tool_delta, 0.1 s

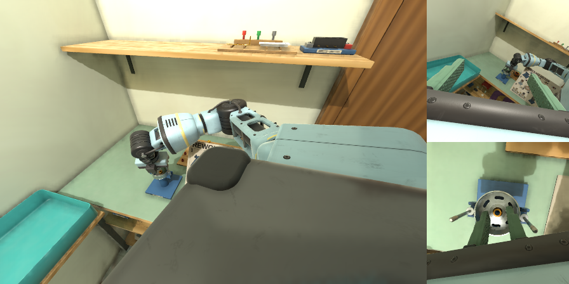R -233 515 447, -2 95 31, 100 0 7, 29. L -370 160 -280, -17 7 98, 96 -21 18, 110. Base. Head -61 39. Camera 630, 0 63 78, 100 0 0

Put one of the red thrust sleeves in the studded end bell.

R511499465 L500500500 B500500500
